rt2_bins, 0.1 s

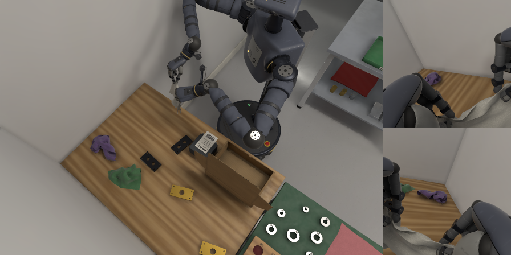R 545 -29 255, 22 36 -91, 96 7 26, 0, tips 15 38 125, 16 52 126, 7 45 62, -10 43 56, -22 42 51. L 546 68 254, 21 -36 -91, -96 7 -26, 0, tips 7 -40 122, 17 -52 125, 7 -45 63, -10 -43 56, -22 -42 51. Base. Camera 637 823 1386, -8 -44 -89, -96 27 -5

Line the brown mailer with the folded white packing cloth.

0 128 128 128 128 128 128 254 128 128 128 128 128 128 128 128 128 128 128 128 128 128 128 128 129 128 128 128 128 255 128 128 128 128 128 128 128 128 128 128 128 128 128 128 128 128 128 134
